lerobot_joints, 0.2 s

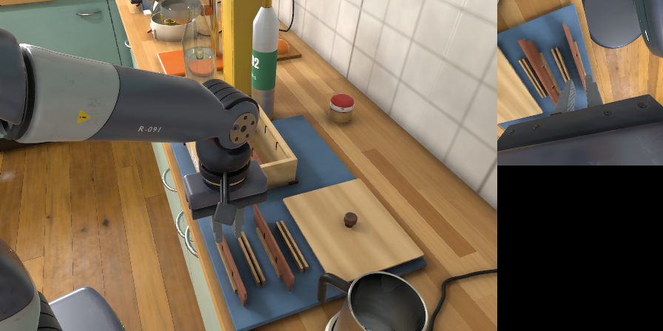R joints -9 10 108 0 62 -69, 371 50 1016, 0 0 -100, -98 22 0, 20. Torso joints 505. Camera 184 -292 1499, 41 63 -66, 84 -54 1
{"j1.pos": -8.9, "j2.pos": 9.8, "j3.pos": 108.3, "j4.pos": 0.3, "j5.pos": 61.8, "j6.pos": -68.5, "grip.pos": 18, "t1.pos": 505.0}

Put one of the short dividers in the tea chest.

{"j1.pos": -8.6, "j2.pos": 10.7, "j3.pos": 109.6, "j4.pos": -0.1, "j5.pos": 59.8, "j6.pos": -68.7, "grip.pos": 18, "t1.pos": 505.0}
